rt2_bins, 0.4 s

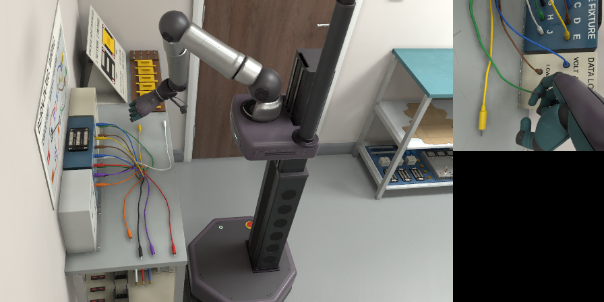R 487 -269 82, 50 -42 -76, 66 75 2, 10, tips 18 29 107, 18 65 108, 6 43 74, -10 40 66, -21 39 60. Base. Camera 495 1208 1295, -20 -70 -68, -98 17 11

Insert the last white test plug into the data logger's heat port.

0 91 118 121 131 131 70 228 128 128 128 128 128 128 128 128 128 128 128 128 128 128 128 128 128 128
